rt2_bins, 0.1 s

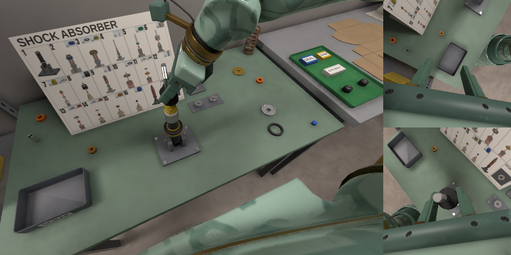R 440 -83 272, 26 48 -83, 88 -48 0, 36. L 454 327 364, 11 -33 -94, -96 -29 -1, 56. Camera 161 -27 546, 50 -21 -84, -39 -92 0

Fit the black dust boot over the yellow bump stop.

0 128 128 127 128 128 128 177 128 128 128 128 128 128 124
